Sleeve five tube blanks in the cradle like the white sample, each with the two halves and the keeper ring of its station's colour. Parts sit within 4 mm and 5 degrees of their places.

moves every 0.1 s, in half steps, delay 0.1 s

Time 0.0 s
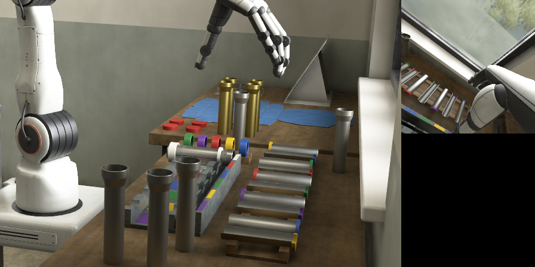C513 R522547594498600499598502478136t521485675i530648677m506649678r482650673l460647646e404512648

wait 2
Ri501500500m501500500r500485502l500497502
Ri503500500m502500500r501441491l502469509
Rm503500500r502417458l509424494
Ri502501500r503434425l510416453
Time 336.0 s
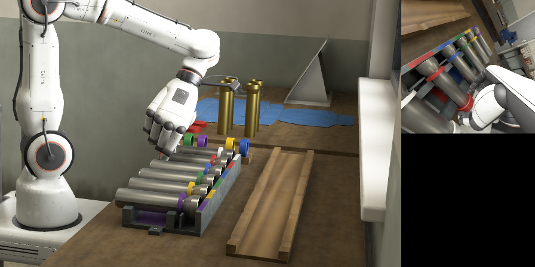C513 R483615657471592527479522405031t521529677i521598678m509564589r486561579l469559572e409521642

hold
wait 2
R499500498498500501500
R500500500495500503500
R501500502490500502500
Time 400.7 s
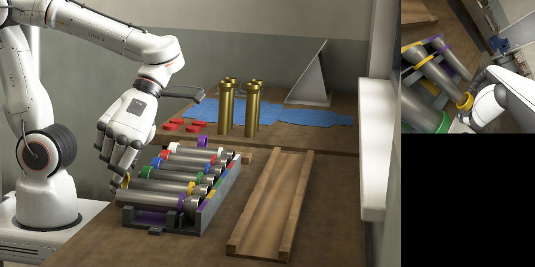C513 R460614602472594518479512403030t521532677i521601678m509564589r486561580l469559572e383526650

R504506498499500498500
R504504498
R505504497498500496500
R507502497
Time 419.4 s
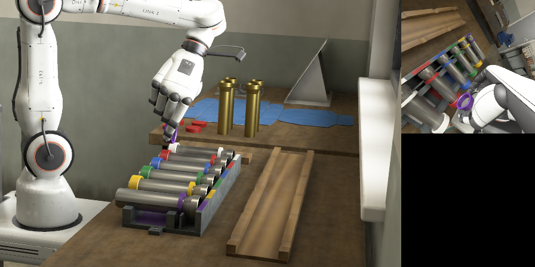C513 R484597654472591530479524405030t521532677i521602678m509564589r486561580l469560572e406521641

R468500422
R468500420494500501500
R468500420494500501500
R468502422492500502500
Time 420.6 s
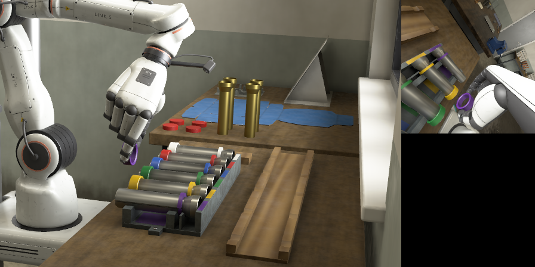C513 R463597602472593523479517404030t521532677i521602678m509564589r486561580l469560572e385526651

R468504420492498502500
R469514424492500502500t500512498i502487498r500501499
R478536442
R486554465
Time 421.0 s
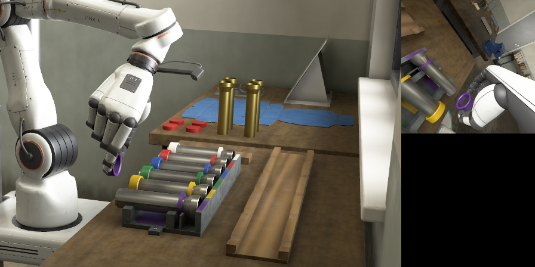C513 R457601586471593521479515403030t521532677i522601678m509564589r486561579l469560572e387526656

R490556478
R494550487
R500540496
R504528500
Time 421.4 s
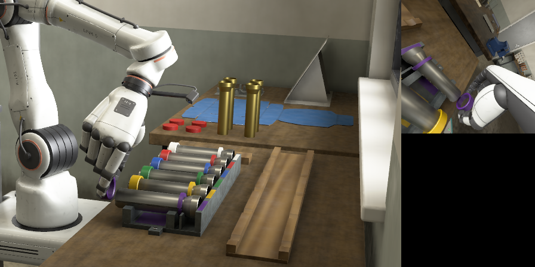C513 R455612583471594520479514403030t521532677i522601678m509564589r486561579l469560572e389525656

R504512500
R502502499
hold
hold
hold
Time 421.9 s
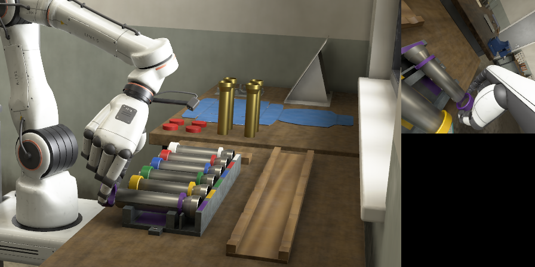C513 R456614583471594519479513403030t521532677i522601678m509564589r486561579l469560572e390525656

hold
R500500500
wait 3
R502500499
R501502497501500502500
R503504497
R505504496500500504500
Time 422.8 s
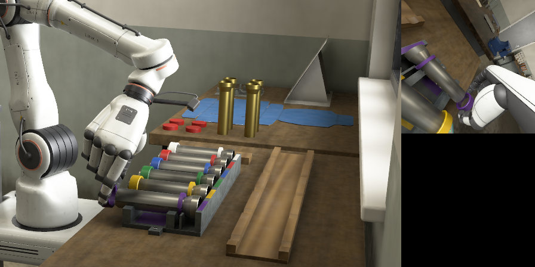C513 R456614583470594519479513403030t521532677i522601678m509564589r486561579l469560572e391524655

R508504494501500506500
R510504493
R510502493501498502500
R507500497
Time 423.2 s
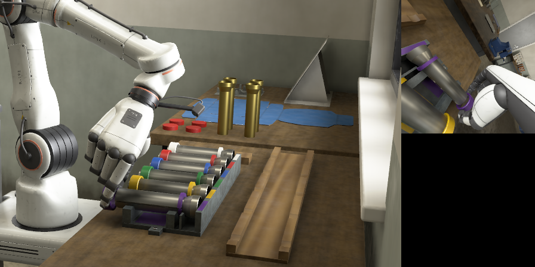C513 R458615582467592519479513403030t521532677i522601678m509564589r486561579l469560572e395523653

R506498499500500500500
R504498500
R504498498
hold
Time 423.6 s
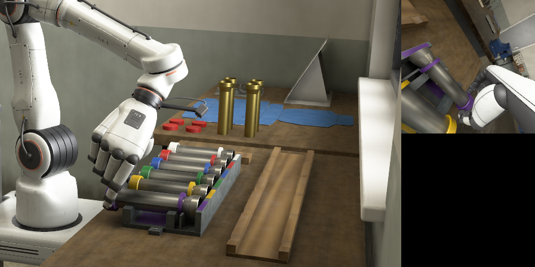C513 R459615581467592519479513403030t521532677i522601678m509564589r486561579l469560572e396523652

hold
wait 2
R501496502
hold
R503496501
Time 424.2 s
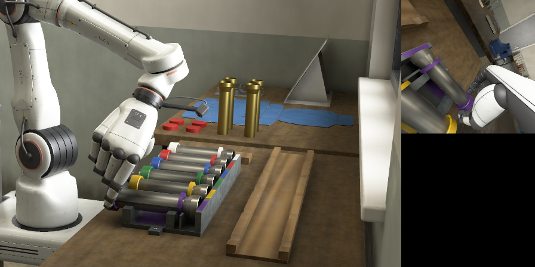C513 R459615582467592519479513403030t521532677i522601678m509564589r486561579l469560572e396523652

R502498499
hold
Rt502513498
hold
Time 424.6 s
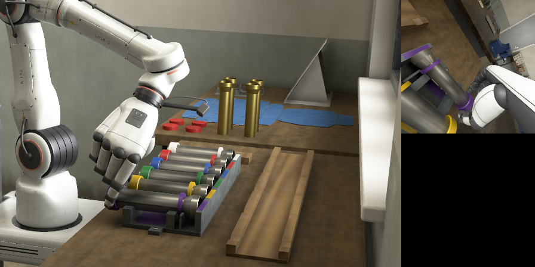C513 R460615581467592519479513403030t521532677i522601678m509564589r486561579l469560572e396523652

hold
R502500499
R505500497
R507498497
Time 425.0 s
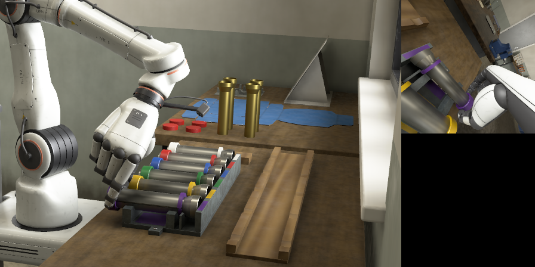C513 R460615581467592519479513403030t522532677i522601678m509564589r486561579l469560572e396523651

R508498498
R506498499
R505498497
R505498497
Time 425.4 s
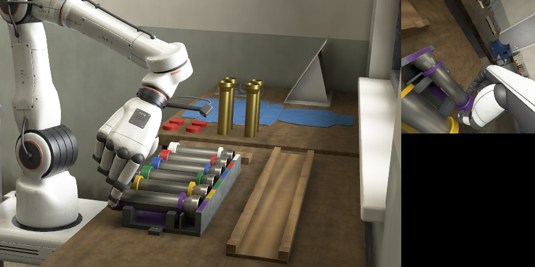C513 R462614581467592519479513403030t522532677i522601678m509564589r486561579l469560572e398522651

hold
hold
hold
R500500500
R503500501
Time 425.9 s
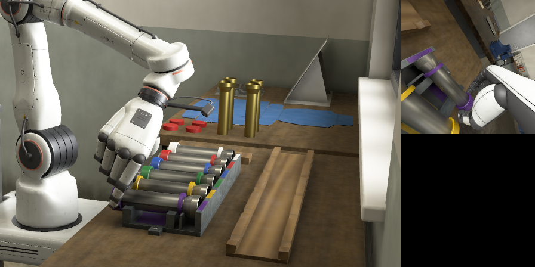C513 R462615581467592519479513403030t522532677i522601678m509564589r486561579l469560572e398522650

R504502500
R506500499
R508500498
R497500499
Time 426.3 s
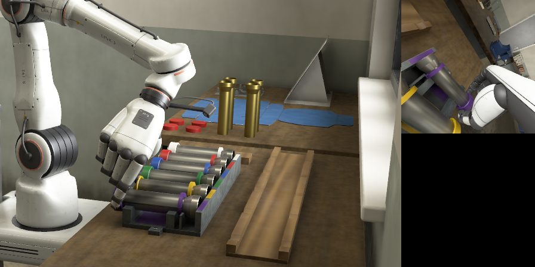C513 R463615581467592519479513403030t522532677i522601678m509564589r486561579l469560572e399522650

hold
hold
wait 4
R503498501t500512497
R504498500
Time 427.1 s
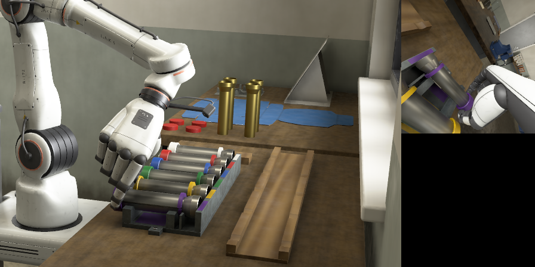C513 R463615581467592519479513403030t522532677i522601678m509564589r486561579l469560572e399522650

R504498500
R506500499
R505500497
R504498498
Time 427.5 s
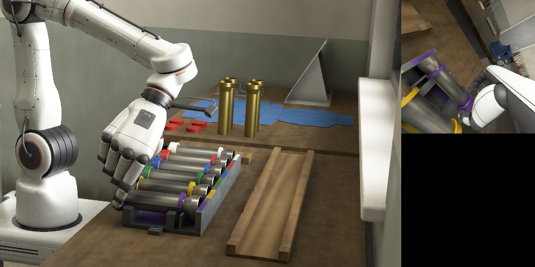C513 R464615581467592519479513403030t521532676i522601678m509564589r486561579l469560572e400522649

R504498498
hold
hold
hold
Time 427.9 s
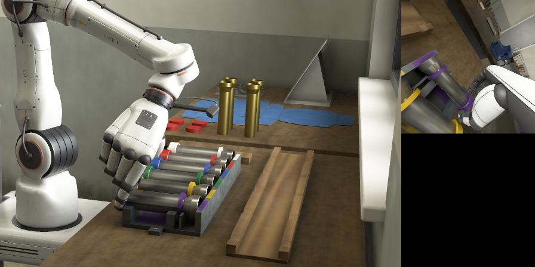C513 R465615580467592519479513403030t521532676i522601678m509564589r486561579l469560572e401522649

Rt500506499i500494499
Rt500499500i500499500
Ri500501500
Rt500499500i500502500
Rt500498500i500502500
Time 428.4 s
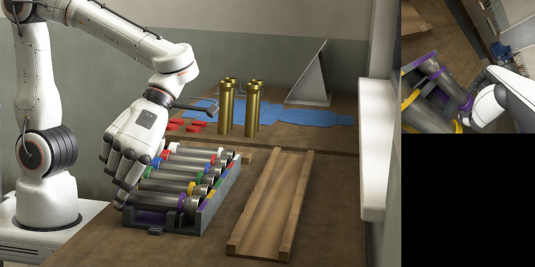C513 R465615580467592519479513403033t521530676i521603678m509564589r486561579l469560572e400522649

Rt500497500i500502500
Rt500497500i500503500m500500501r500500501l500500501
Rm500499507r500499502l500499502
Rm500497511r500497508l501497507
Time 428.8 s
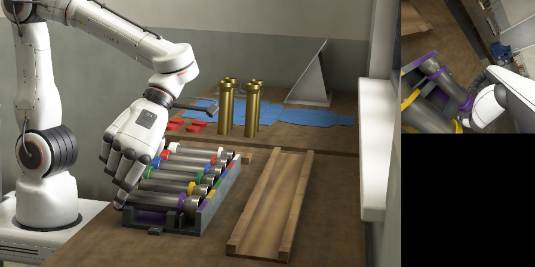C513 R465615580467592519479513403037t521527676i521607678m509564592r486561581l469559573e400522649

Rm500498511r500498505l502495507
Rm500499508r500498509l501498507
Rr500499507l500500504
Rm500501502r500498504l500501504
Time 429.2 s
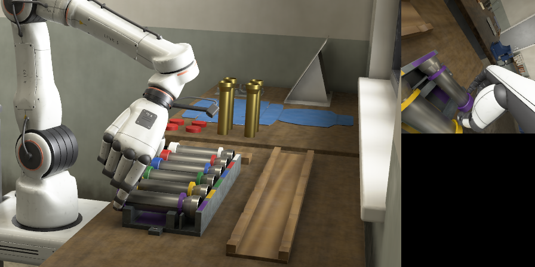C513 R465615580467592519479513403036t521527676i521607678m509561604r486557591l470556582e400522649

Rm500501501r500500502
Rl501500502
R500496500m500500501r500500501
R499494498r500500501
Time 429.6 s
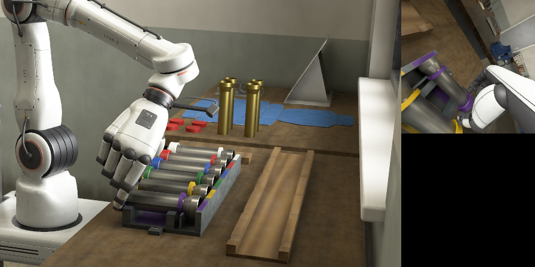C513 R465614580467592519479513403037t521527676i521607678m509562605r486557593l470556584e400522649

R499490498
R500486500
R500480500
R499474498
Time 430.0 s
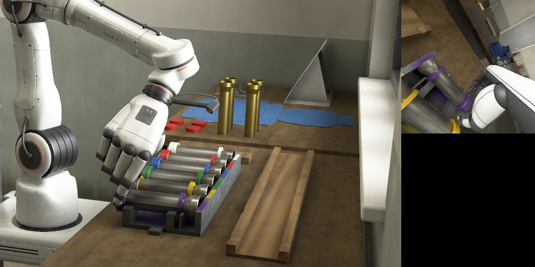C513 R465611580467592519479513403037t521527676i521607678m509562605r486557594l470556585e400522649

R498476496
R499488498
R500498500501500502500
hold
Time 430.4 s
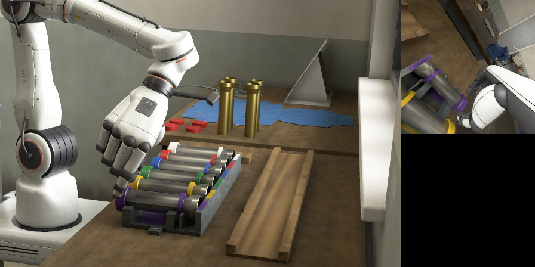C513 R465608580467592519479513403037t521527676i521607678m509562605r486557594l470556585e399522650

hold
R501490502t500502500i500497499
R503478503t500506500i500493499m500500498r500500498l500500498
R508468507t500501500i500498500m499500500r499500500l500499500
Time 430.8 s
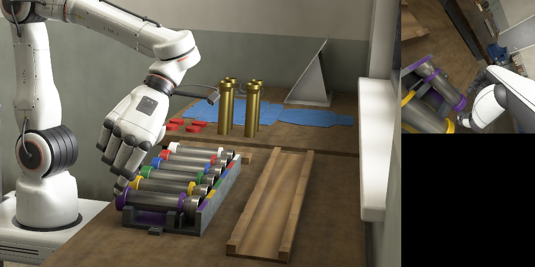C513 R465606580467592519479513403033t521529676i522604678m509562605r486557593l470556584e399522650

R513466518t500505499i500494499m500500498r500500498l500500499
R519476542t500498500i500502500m500500501r500500501l500500501
R525490563
R529500577500500500500
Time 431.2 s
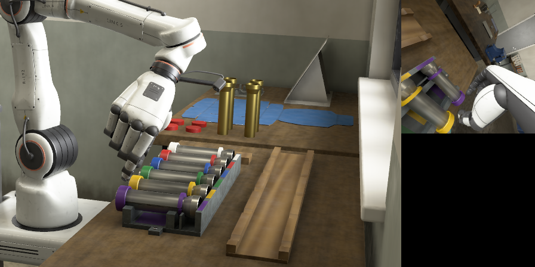C513 R469601589467592519479512403032t521530676i522604678m509562605r486557593l470556584e398522648

R532502580
R536500578
R539498579
R540496581
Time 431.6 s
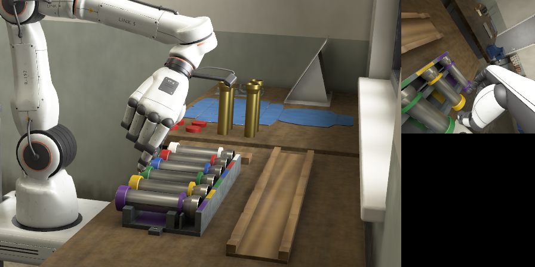C513 R477601606467593517479511403033t521529676i522604678m509562605r486557594l470556585e400522645

R541496578
R539496579
R536494578502502499500
R537496580
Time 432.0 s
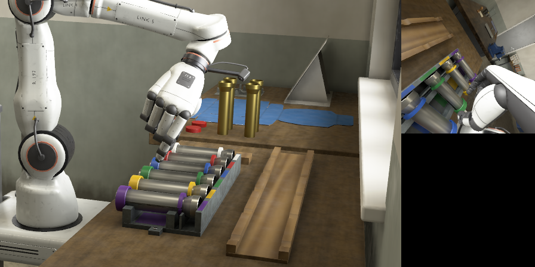C513 R485599624467593517479510403033t521529676i522604678m509562605r486557594l470556585e407521643

R534502579
R532502580
R532500578
R533504575
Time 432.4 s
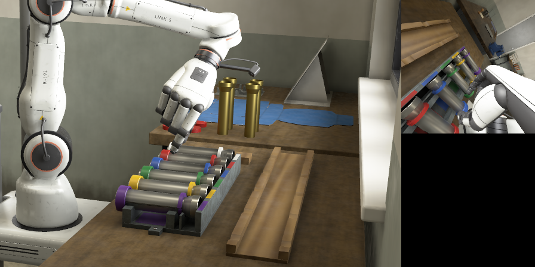C513 R493599641467593517479510403033t521529676i522604678m509562605r486557594l470556585e417521644

R531512567
R524524548
R516532530504500498500
R508532516
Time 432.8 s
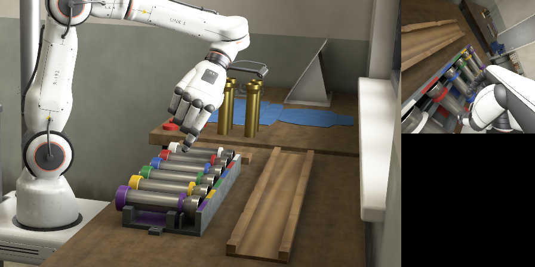C513 R499604653467593517479510403033t521529676i522604678m509562605r486557594l470556585e425522647

R503526507
R501514502
hold
hold
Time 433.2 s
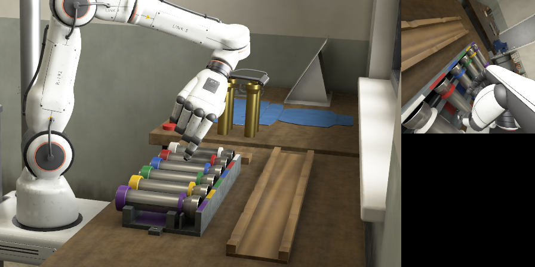C513 R499608654467593518479511403033t521529676i522604678m509562605r486557594l470556585e426522647

hold
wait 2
R497498497
hold
hold
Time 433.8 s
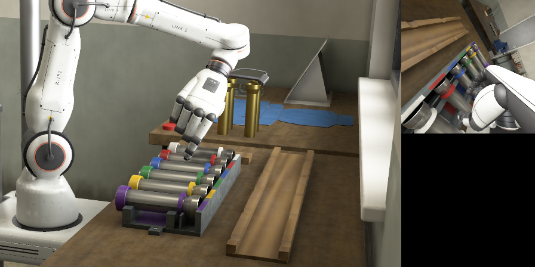C513 R499608654467593518479512403033t521529676i522604678m509562605r486557594l470556585e426522647

R499500498
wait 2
R497502499
R496506500
R496508502
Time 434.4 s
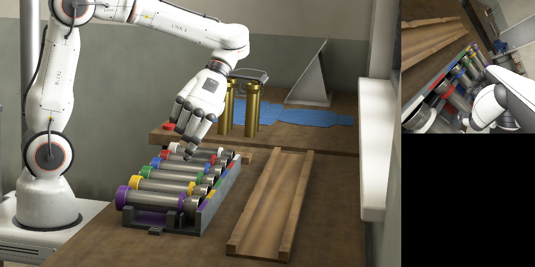C513 R499608654467593518479512403033t521529676i522604678m509562605r486557594l470556585e426522647

R498508501
R497510499
R498510496
R499510498
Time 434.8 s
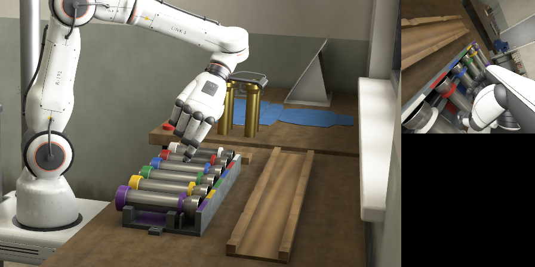C513 R498611654467593518479512403033t521529676i522604678m509562605r486557594l470556585e426522647

R498510501
R498508501
R497508499
R497508499
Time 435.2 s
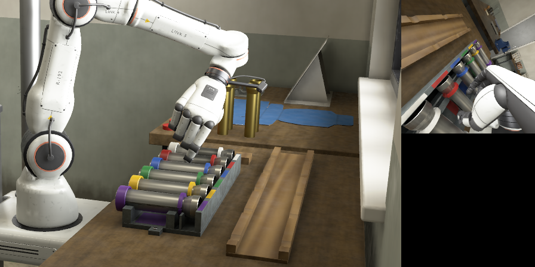C513 R498613654467593518479511403033t521529676i522604678m509562605r486557594l470556585e427522648

R497506499
R497502499
hold
hold
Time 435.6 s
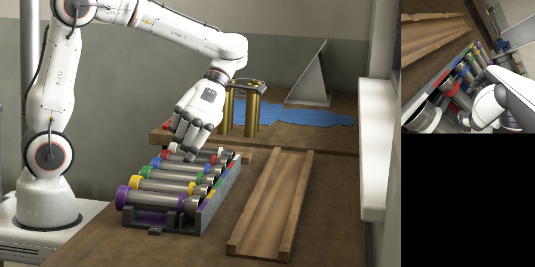C513 R498614654467593518479512403033t521529676i522604678m509562605r486557594l470556585e427522648

Rt500501500i500499500
Rt500505500i500496500
hold
Rt500504500i500496500
Rt500503500i500496500
Rt500503500
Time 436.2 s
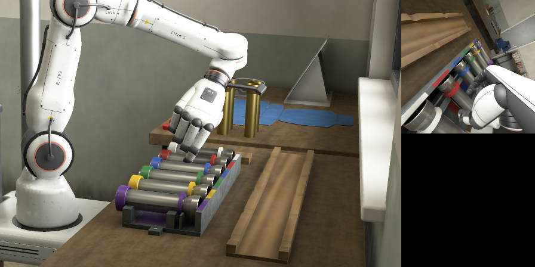C513 R498614654467593518479512403026t522534676i522600678m509562605r486557594l470556585e427522648

Rt500503500i499496500
Rt499503500i499496500
Rt500503500i500496500
Rt500499500i500495500
